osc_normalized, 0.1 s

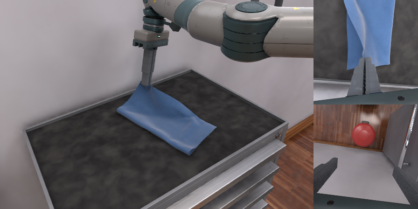R 692 61 1157, 0 0 -100, 0 100 0, 128. L 716 595 1052, -5 25 -97, -39 89 25, 2. Camera 59 961 1468, 71 -43 -56, -55 -83 -5

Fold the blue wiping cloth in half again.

[0.000, 0.000, 0.000, 0.000, 0.000, 0.000, -1.00, 0.039, -0.034, -0.072, 0.006, 0.004, -0.078, 0.95]
